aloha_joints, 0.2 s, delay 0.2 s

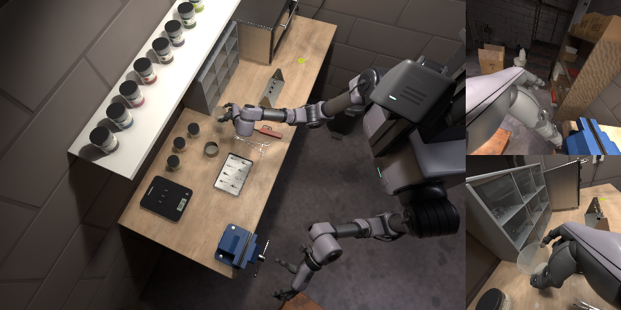R joints 18 13 96 142 90 -53, 579 -420 1018, 69 -31 -65, -47 -88 -8, 41, tips 14 8 124, 24 84 126, 5 44 68, -11 40 60, -27 38 55. L joints -15 -4 127 -35 -60 94, 442 335 1065, 75 -14 -65, -21 -98 -3, 96, tips 15 12 123, 26 -105 124, 5 -106 125, -16 -106 122, -40 -102 103. Torso joints 576. Base. Camera 531 308 2167, 2 -40 -92, -99 10 -6
[-0.254, -0.075, 2.212, -0.616, -1.044, 1.649, 1.00, 0.015, 0.012, 0.123, 0.026, -0.105, 0.124, 0.005, -0.106, 0.125, -0.016, -0.106, 0.122, -0.040, -0.102, 0.103, 0.313, 0.230, 1.674, 2.477, 1.569, -0.920, 0.43, 0.014, 0.008, 0.124, 0.024, 0.084, 0.126, 0.005, 0.044, 0.068, -0.011, 0.040, 0.060, -0.027, 0.038, 0.055, 0.576, 0.000, 0.000, 0.000]

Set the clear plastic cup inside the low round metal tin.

[-0.254, -0.077, 2.212, -0.618, -1.043, 1.648, 1.00, 0.015, 0.012, 0.123, 0.026, -0.105, 0.124, 0.005, -0.106, 0.125, -0.016, -0.106, 0.122, -0.040, -0.102, 0.103, 0.355, 0.170, 1.750, 2.496, 1.542, -1.102, 0.27, 0.017, 0.022, 0.123, 0.023, 0.070, 0.124, 0.005, 0.044, 0.063, -0.011, 0.041, 0.057, -0.027, 0.039, 0.052, 0.576, 0.000, 0.000, 0.000]
